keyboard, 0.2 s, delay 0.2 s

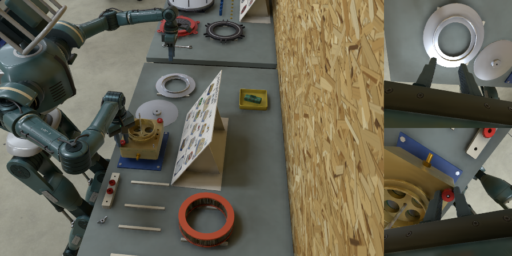R -286 1084 1079, 0 100 0, -79 0 -62, 23. L -111 1047 1623, -2 98 -17, -10 -17 -98, 43. Base. Camera 2019, -1 68 73, 100 1 0

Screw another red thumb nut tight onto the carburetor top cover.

R> f1 e22 x23
